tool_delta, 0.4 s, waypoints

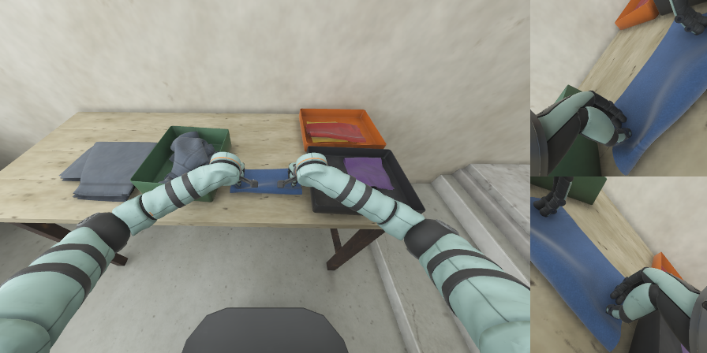R 99 507 397, 0 100 2, -7 -2 100, 10, tips 13 28 104, 18 51 105, 4 51 105. L -92 507 402, -5 100 3, -7 2 -100, 10, tips 13 -28 104, 18 -51 105, 3 -50 105. Base. Head 0 40. Camera 1322, 0 77 64, 100 0 0

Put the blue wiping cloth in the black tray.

R502474501500500500501t500500500i500499500m500501500 L501525501500500500499t499500501i500500500m500500499
